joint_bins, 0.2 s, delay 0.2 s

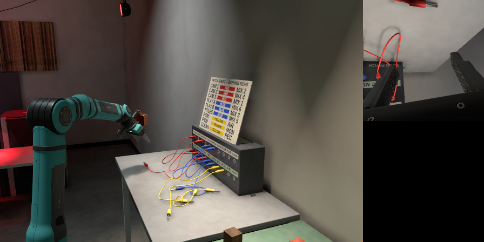R joints -67 5 99 -25 43 40, 417 677 164, 48 40 -78, -64 76 -1, 76. Camera 386 -944 604, 15 97 -20, 99 -16 -1

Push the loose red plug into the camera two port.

139 128 134 180 122 45 139
